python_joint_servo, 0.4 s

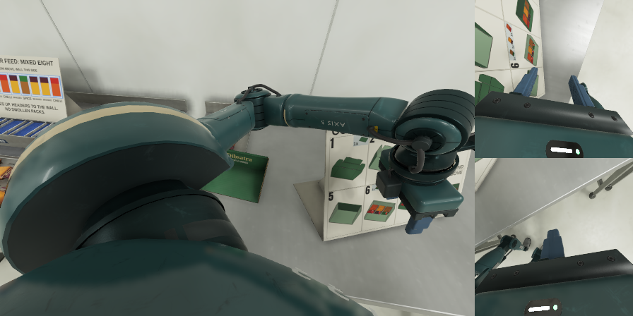R joints 49 56 -48 124 -113 87 21, 433 -198 113, 30 22 -93, 58 -81 0, 0. L joints 74 34 -66 119 -111 93 43, 437 61 176, 31 -22 -92, -58 -82 0, 62. Torso joints 400. Base. Head 59 44. Camera 72 70 491, 38 61 -70, 85 -52 0
right.servo_j([0.856, 0.973, -0.836, 2.167, -1.974, 1.513, 0.371])
right.gripper.move(0.000)
left.servo_j([1.300, 0.586, -1.156, 2.071, -1.931, 1.626, 0.752])
left.gripper.move(0.062)
torso.move(0.400)
base.move(0.000, 0.000, 0.000)
head.move(1.021, 0.769)

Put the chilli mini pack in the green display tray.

right.servo_j([0.856, 0.973, -0.836, 2.168, -1.975, 1.514, 0.372])
right.gripper.move(0.001)
left.servo_j([1.329, 0.672, -1.090, 2.216, -1.840, 1.709, 0.870])
left.gripper.move(0.079)
head.move(1.022, 0.769)
